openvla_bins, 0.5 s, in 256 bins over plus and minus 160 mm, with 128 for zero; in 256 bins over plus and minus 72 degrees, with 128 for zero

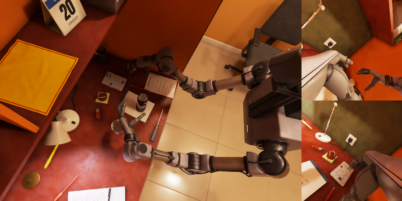R -73 -168 1110, -30 43 85, -95 -23 -22, 89, tips 15 -5 124, 25 98 126, 5 99 125, -15 98 122, -38 93 108. L -88 45 952, 45 -76 47, 87 49 -4, 96, tips 15 12 123, 26 -105 124, 5 -107 125, -16 -107 122, -39 -99 105. Base. Camera 1125, 14 -39 -91

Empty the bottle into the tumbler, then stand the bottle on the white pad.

done
